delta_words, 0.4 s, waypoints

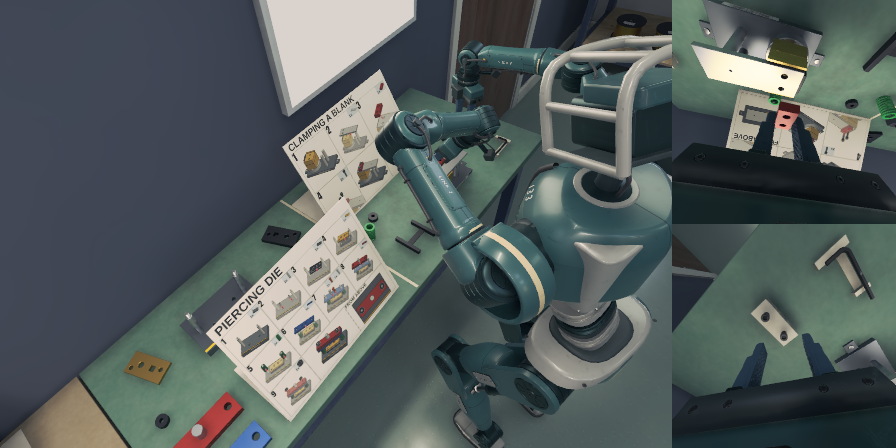R 312 908 1162, 1 100 -1, 35 -1 -94, 50. L 180 848 905, -44 82 37, -65 0 -76, 24. Base. Camera 1814, -9 77 63, 99 12 0

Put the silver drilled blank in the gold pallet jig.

R right 0 L right 6 down 26 away 6 tipaway 0 close 22 B500500500
